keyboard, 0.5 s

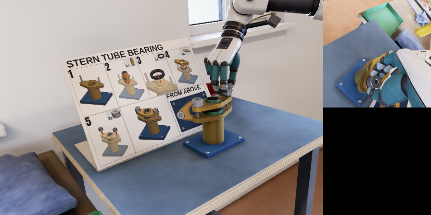R 156 237 747, 0 100 0, -67 0 -74, 19, tips 16 29 124, 24 63 125, 6 64 125, -10 42 56, -22 42 51. Base. Camera 383, -3 34 94, 100 9 0

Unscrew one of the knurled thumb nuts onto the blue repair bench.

> w1 q20 x15
